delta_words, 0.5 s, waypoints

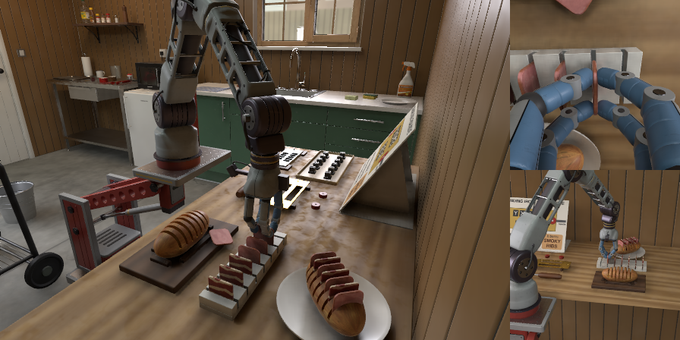R 21 379 601, 0 100 0, 45 0 89, 0, tips 18 -8 147, 18 9 146, -18 8 146, -18 -8 146. Camera 446, 0 37 93, 100 -1 0

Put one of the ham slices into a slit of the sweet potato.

R left 9 up 67 near 2 close 1t500507497i500491496m500490496r500509496
